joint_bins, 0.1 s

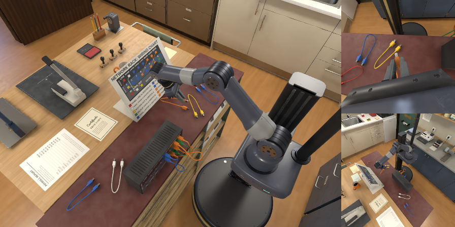R joints 91 61 49 -13 102 -21, 3 -490 1011, -21 54 -82, 93 37 0, 13. Torso joints 583. Base. Camera 697 -90 2005, -47 -33 -82, -57 82 0

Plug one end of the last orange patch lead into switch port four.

127 121 131 125 128 121 1 128 128 128 128
